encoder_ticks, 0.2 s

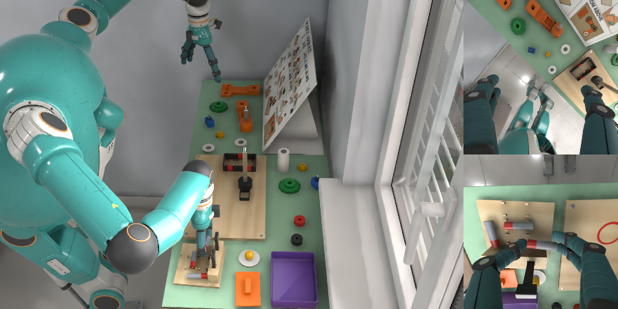R joints 67 69 -68 123 69 -78 -13, 377 -221 41, 0 0 -100, 10 100 0, 41, tips 0 -30 145, 12 25 146, -12 31 147. L joints 86 86 -52 124 -78 95 8, 397 269 261, 0 0 -100, 60 -80 0, 126, tips 0 75 145, 12 -74 147, -12 -74 147. Torso joints 438. Base. Camera 414 -1147 1114, 3 76 -65, 100 -7 -3
2812,2830,1275,3451,2833,1160,1895,41,0,-30,145,12,25,146,-12,31,147,3024,3021,1459,3459,1155,3127,2135,126,0,75,145,12,-74,147,-12,-74,147,438,0,0,2048

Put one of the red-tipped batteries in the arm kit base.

2852,2751,1276,3444,2835,1110,1943,26,0,-23,144,12,25,146,-12,22,145,3023,3022,1459,3459,1155,3127,2134,126,0,75,145,12,-74,147,-12,-74,147,438,0,0,2048
